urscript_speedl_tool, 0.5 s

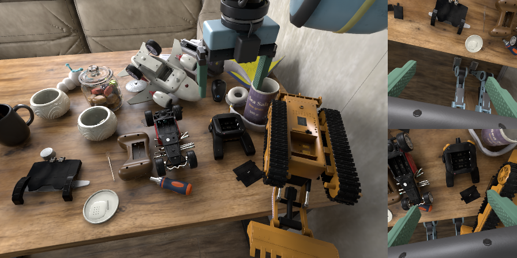R 74 245 331, 0 100 0, 98 0 22, 106. L -305 147 147, 0 100 0, 99 0 15, 110. Camera 461, 0 75 66, 100 0 0

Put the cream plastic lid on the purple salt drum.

speedl(in_tool([-0.062, -0.197, 0.092, 0.00, -0.01, -0.13]), a=5) # right
rq_move(2) # right
speedl(in_tool([-0.005, -0.191, 0.001, 0.00, 0.00, 0.00]), a=5) # left
rq_move(0) # left
